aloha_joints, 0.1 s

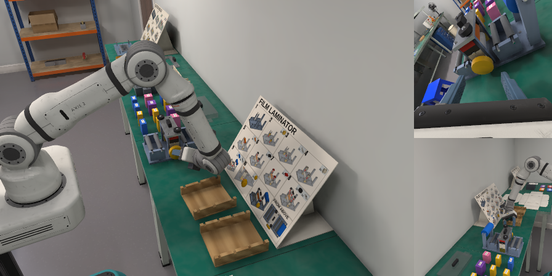R joints 15 58 100 58 76 55, 541 59 66, -16 89 -43, 86 -9 -50, 66. Torso joints 537. Base. Camera 205 -889 789, 35 76 -55, 90 -43 -3
[0.265, 1.006, 1.744, 1.006, 1.319, 0.954, 0.60, 0.537, 0.000, 0.000, 0.000]

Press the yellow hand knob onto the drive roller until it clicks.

[0.331, 0.989, 1.693, 0.935, 1.380, 0.996, 0.60, 0.537, 0.000, 0.000, 0.000]
